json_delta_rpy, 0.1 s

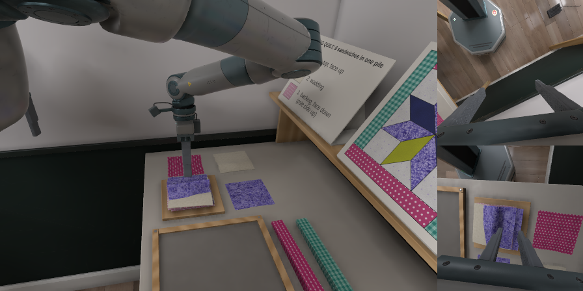R 491 -234 75, -14 -4 -99, 95 28 -15, 39. L 443 277 193, 0 0 -100, 0 100 0, 128. Base. Camera -222 -439 598, 85 13 -51, 15 -99 1

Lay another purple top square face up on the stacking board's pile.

{"right": {"position": {"x": -0.1, "y": -0.8, "z": -4.3}}}
